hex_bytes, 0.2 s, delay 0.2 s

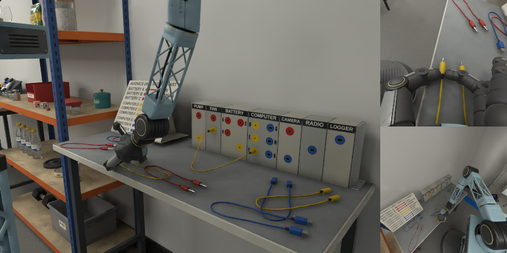R -273 395 1046, -56 64 54, 57 -17 80, 6, tips 0 -17 158, 30 109 169, 0 11 161, -30 109 169. Base. Camera 412, 0 24 97, 100 1 0

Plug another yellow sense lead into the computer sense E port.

83280D792800800800FFF8007BF8338008008008008598598007DD813800800800
